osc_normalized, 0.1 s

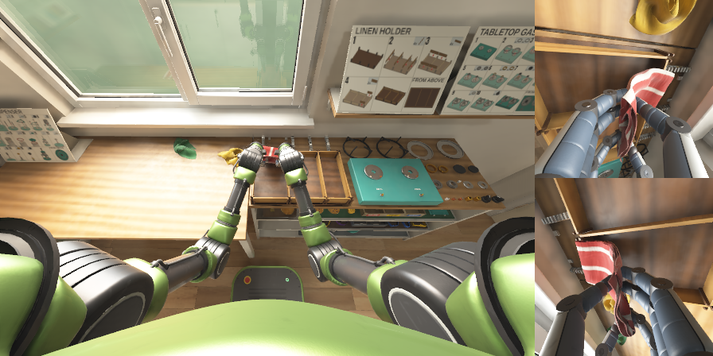R 638 -62 934, 35 14 -93, -94 8 -34, 1, tips 0 -17 145, 12 2 148, -12 1 147. L 641 28 935, 34 -16 -93, 94 3 34, 0, tips 0 17 145, 12 -1 147, -12 -1 147. Base. Head 0 58. Camera 103 0 1640, 53 0 -85, 0 -100 0

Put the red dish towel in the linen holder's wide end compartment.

[-0.047, 0.002, -0.073, 0.001, 0.028, 0.007, 1.00, 0.000, 0.000, 0.000, 0.000, 0.000, 0.000, 0.000, 0.000, 0.000, -0.043, 0.000, -0.069, 0.000, 0.027, -0.008, 1.00, 0.000, 0.000, 0.000, 0.000, 0.000, 0.000, 0.000, 0.000, 0.000, 0.000, 0.000, 0.000, 0.000, 0.000]
